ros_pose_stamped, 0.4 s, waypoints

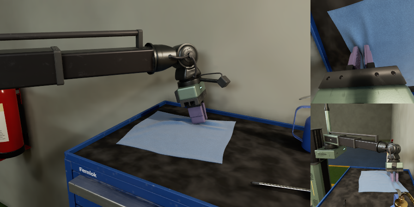R 738 -505 978, 5 -29 -95, -99 -16 0, 14. Camera 18 -811 1277, 80 51 -31, 54 -84 0
pose: {position: {x: 0.7385, y: -0.5047, z: 0.9783}, orientation: {x: 0.754, y: -0.639, z: 0.116, w: 0.097}}
gripper: {position: 0.0140}

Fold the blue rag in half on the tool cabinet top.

pose: {position: {x: 0.7386, y: -0.5042, z: 0.9788}, orientation: {x: 0.755, y: -0.636, z: 0.121, w: 0.101}}
gripper: {position: 0.0085}
